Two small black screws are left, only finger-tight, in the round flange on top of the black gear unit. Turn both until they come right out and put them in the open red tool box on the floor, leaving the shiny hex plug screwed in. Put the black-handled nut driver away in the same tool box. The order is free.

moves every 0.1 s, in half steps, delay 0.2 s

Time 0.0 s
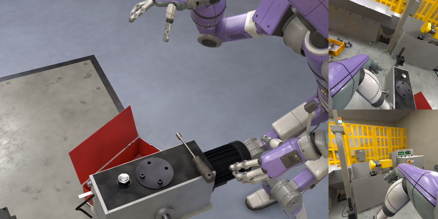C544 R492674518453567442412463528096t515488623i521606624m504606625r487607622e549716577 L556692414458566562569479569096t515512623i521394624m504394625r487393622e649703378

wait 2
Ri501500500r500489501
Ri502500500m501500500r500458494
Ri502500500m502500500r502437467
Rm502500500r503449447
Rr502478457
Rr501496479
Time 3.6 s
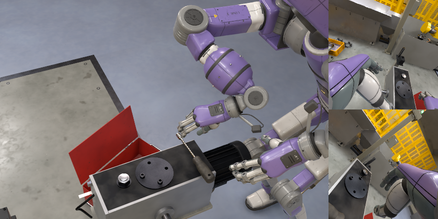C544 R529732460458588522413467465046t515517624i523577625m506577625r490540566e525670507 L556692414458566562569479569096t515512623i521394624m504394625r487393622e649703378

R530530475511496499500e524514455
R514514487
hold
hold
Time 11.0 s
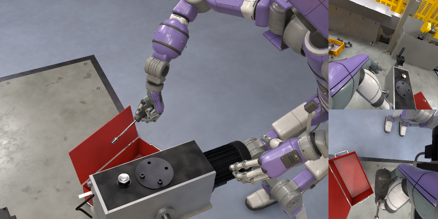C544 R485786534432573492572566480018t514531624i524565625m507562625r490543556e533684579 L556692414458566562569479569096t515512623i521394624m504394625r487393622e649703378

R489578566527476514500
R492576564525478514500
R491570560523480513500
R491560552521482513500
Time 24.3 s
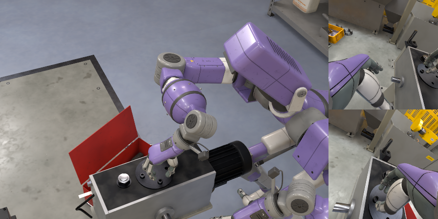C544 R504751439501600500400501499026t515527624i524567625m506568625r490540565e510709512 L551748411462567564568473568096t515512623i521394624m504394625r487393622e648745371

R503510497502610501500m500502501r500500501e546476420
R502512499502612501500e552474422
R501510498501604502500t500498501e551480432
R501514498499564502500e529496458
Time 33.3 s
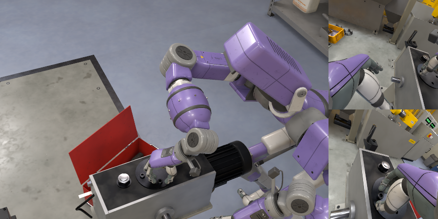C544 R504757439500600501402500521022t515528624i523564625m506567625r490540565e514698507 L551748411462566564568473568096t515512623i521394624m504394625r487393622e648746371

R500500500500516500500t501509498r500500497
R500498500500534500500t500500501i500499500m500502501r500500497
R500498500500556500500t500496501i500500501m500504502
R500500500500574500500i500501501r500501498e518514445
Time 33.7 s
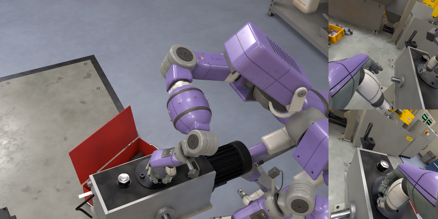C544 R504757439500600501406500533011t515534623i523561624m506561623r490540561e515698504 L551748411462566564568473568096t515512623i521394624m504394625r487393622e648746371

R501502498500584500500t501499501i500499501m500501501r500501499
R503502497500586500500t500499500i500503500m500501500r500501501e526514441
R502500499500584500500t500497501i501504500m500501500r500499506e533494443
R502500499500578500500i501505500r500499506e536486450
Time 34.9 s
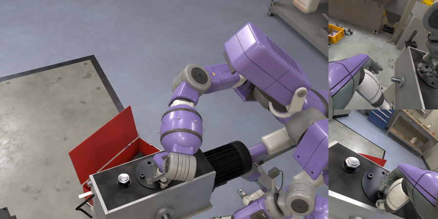C544 R504757438501600500472500596019t515530624i524565625m506564625r490540566e524700486 L551748411462566564568473568096t515512623i521394624m504394625r487393622e648746371

Rt500500499i500495500m500496500
Ri500495500m500496500
R500504500500498500500t500499500i499500500m500496501
Rm500496500
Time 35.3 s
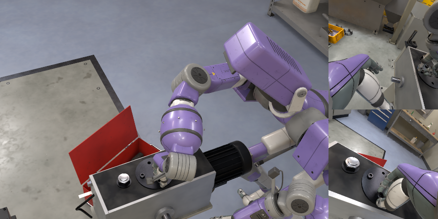C544 R504757439501600500472500596012t515532624i524559626m506558625r490540566e524700486 L551748411462566564568473568096t515512623i521394624m504394625r487393622e648746371

Rt500499500m500495500
Rt500505499i500496499m500497499
Rt501517494i499491497m499493496r500500498
Rt503527489i498485495m499489493r500500497
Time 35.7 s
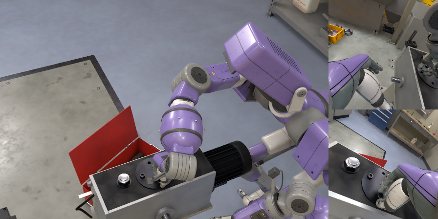C544 R504757439500600500471500596011t515531624i523560626m506554626r490540566e524700486 L551748411462566564568473568096t515512623i521394624m504394625r487393622e648746371

Rt504529487i497484493m499487492
Ri497483493m500492496r500500497
R500502500500498500500t504527488i496481492m500500501r500500497
R498502501500494500500t504528487i496480492m500502502
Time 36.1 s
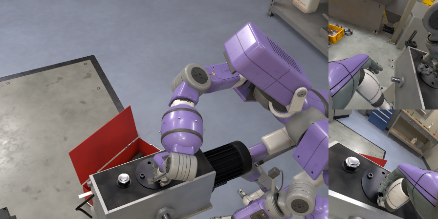C544 R504757439500600500471500596001t515536623i524559625m506544619r490540563e524700486 L551748411462566564568473568096t515512623i521394624m504394625r487393622e648746371

R498502501500492500500t503529487m500502502r500501497
R498504501500490500500
R498504501500490500500
R496504501498488499500t506528487i492480491m500499501r500501498e491504510
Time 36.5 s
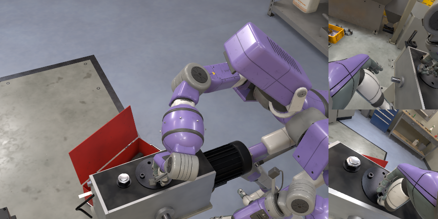C544 R505757439500600501467500594000t514537623i528558625m506545621r490541559e524700486 L551748411462566564568473568096t515512623i521394624m504394625r487393622e648746371

R496504501498486499500
R498504501500486500500
R498504501500486500500i496480492m500502502r500501499e490508512
R498504501500486500500
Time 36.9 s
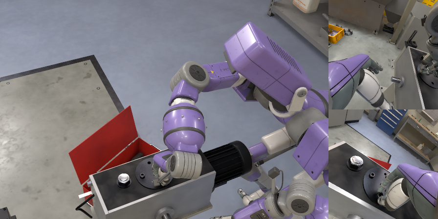C544 R505757439500600500459500591000t514537623i524559626m505544621r490542557e523700488 L551748411462566564568473568096t515512623i521394624m504394625r487393622e648746371

R498504501501486498500i496477490m500504503r500501499
R498504501500484500500
R498504501500484500500i496479491m500495496
R498504501498486499500t505527488i505479492
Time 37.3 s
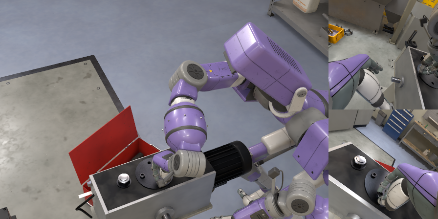C544 R505757439500600501449499586000t515537623i516560626m505544621r490543556e521700490 L551748411462566564568473568096t515512623i521394624m504394625r487393622e648746371

R496504501499486498500
R494504498498484499500t505527488i496477490
R495504496500484500500
R495504496498486499500
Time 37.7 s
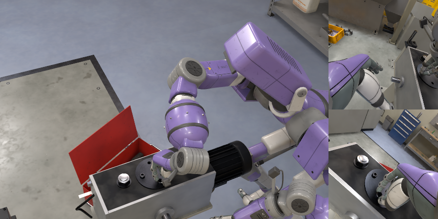C544 R505757440500600501440500580000t513538623i529557625m505544620r490543556e520699492 L551748411462566564568473568096t515512623i521394624m504394625r487393622e648746371

R495502496498486499500t509526488i489480490
R495502494498486499500
R495504494500484500500
R498504499500484500500t511527487i496479490
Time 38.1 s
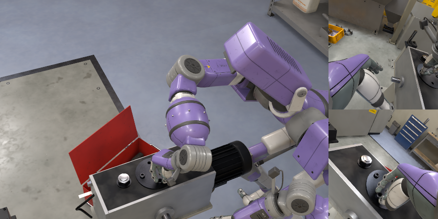C544 R504757439500600500432500574000t512538623i524559626m505544621r490543556e520699494 L551748411462566564568473568096t515512623i521394624m504394625r487393622e648746371

R498504499500486500500
R495504496498486499500i495477489
R495502494498486499500i489478489
hold
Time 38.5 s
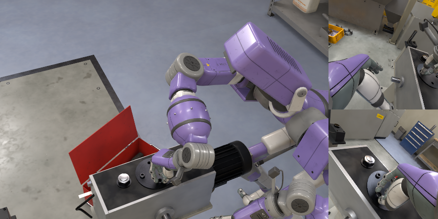C544 R505757440500600501425499566000t513539623i530556625m505544621r490543556e519698496 L551748411462566564568473568096t515512623i521394624m504394625r487393622e648746371

R497504497500496500500
Rt512527487i493478489
hold
R497502497498498499500
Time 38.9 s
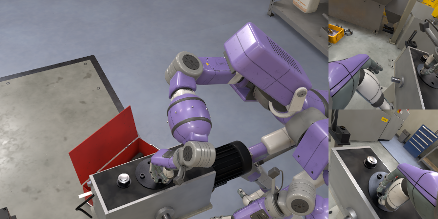C544 R504757440500600501422499563000t513538623i526558625m505544621r490543556e519698497 L551748411462566564568473568096t515512623i521394624m504394625r487393622e648746371

R497502497498484499500t512526488m500496498e499490512
R497502497500468500500
R495502496500448500500
R495502496501432498500t513525488i493477489e476506553
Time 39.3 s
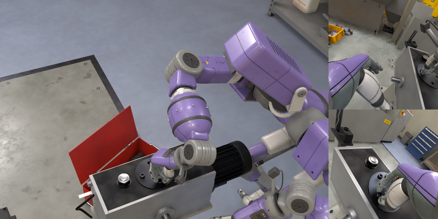C544 R504757440500600501416499554000t513538623i527558625m505544621r490543556e518696499 L551748411462566564568473568096t515512623i521394624m504394625r487393622e648746371

R495502496499416498500
R497502497499404498500t514526488i494478490e461542582
R496502499498396499500i499479492m500498499e460560594
R497502497498396499500t509527488i498479491
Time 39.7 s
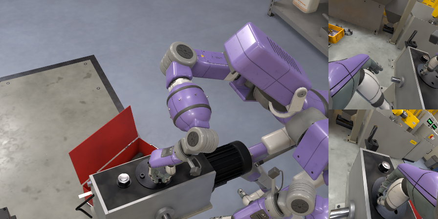C544 R504757440500600501400500501000t517536624i522559626m505541619r490543556e512699512 L551748411462566564568473568096t515512623i521394624m504394625r487393622e648746371

R500502492498394499500i493477489
R500504492500394500500
R499504496500394500500i497478490
R499504496498394499500i499479491e497530551 Le500502500
